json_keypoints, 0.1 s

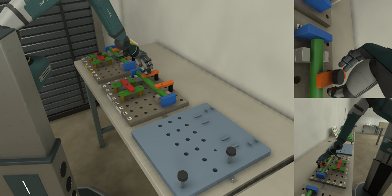R 441 -483 954, -15 -42 -90, 94 -35 0, 50, tips 15 14 125, 24 79 125, 7 79 125. Base. Camera -733 -509 1529, 84 3 -54, 0 -100 -6
{"arm": {"points": [459.3, -432.6, 1061.4, 408.1, -470.6, 953.9, 473.4, -494.7, 953.9], "thumb": [14.8, 14.4, 124.7], "index": [24.0, 79.2, 125.3], "middle": [6.6, 79.0, 125.4]}, "base": [0.0, 0.0, 0.000]}

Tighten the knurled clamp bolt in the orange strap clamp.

{"arm": {"points": [459.4, -432.7, 1061.4, 412.9, -472.3, 953.9, 468.7, -493.0, 953.9], "thumb": [14.8, 20.4, 124.7], "index": [24.0, 74.2, 125.3], "middle": [6.6, 74.0, 125.4]}, "base": [0.0, 0.0, -0.001]}
